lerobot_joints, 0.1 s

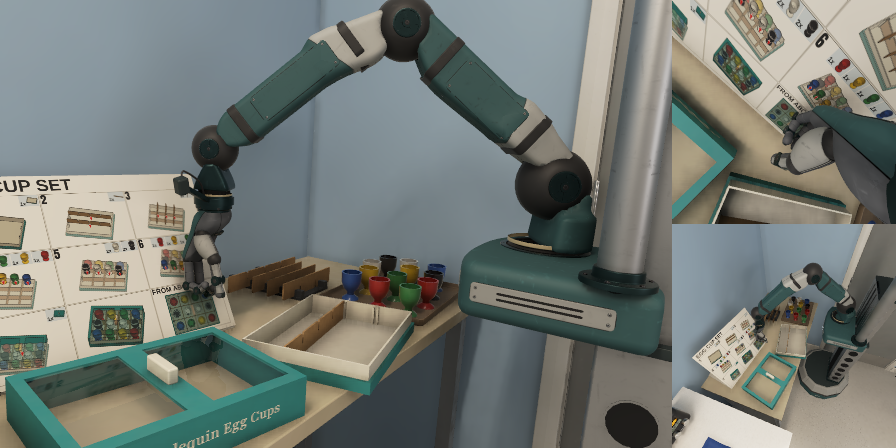R joints -29 42 88 49 38, 507 289 88, -60 9 -80, 79 -12 -60, 8, tips 16 41 124, 23 61 99, 4 68 105. Torso joints 618. Base. Camera -95 908 354, 52 -84 -16, -84 -53 6
{"j1.pos": -29.4, "j2.pos": 42.5, "j3.pos": 88.4, "j4.pos": 49.4, "j5.pos": 37.9, "grip.pos": 8, "thumb_x.pos": 15.7, "thumb_y.pos": 41.2, "thumb_z.pos": 124.1, "index_x.pos": 23.2, "index_y.pos": 60.5, "index_z.pos": 99.5, "middle_x.pos": 3.9, "middle_y.pos": 67.6, "middle_z.pos": 104.9, "t1.pos": 618.1, "forward.pos": 0.0, "left.pos": 0.0, "turn_left.pos": 0.0}

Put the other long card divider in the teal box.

{"j1.pos": -28.0, "j2.pos": 43.4, "j3.pos": 86.7, "j4.pos": 50.1, "j5.pos": 34.7, "grip.pos": 8, "thumb_x.pos": 15.7, "thumb_y.pos": 40.6, "thumb_z.pos": 124.0, "index_x.pos": 23.2, "index_y.pos": 60.6, "index_z.pos": 99.4, "middle_x.pos": 3.8, "middle_y.pos": 67.2, "middle_z.pos": 104.2, "t1.pos": 618.0, "forward.pos": 0.1, "left.pos": 0.0, "turn_left.pos": 0.0}
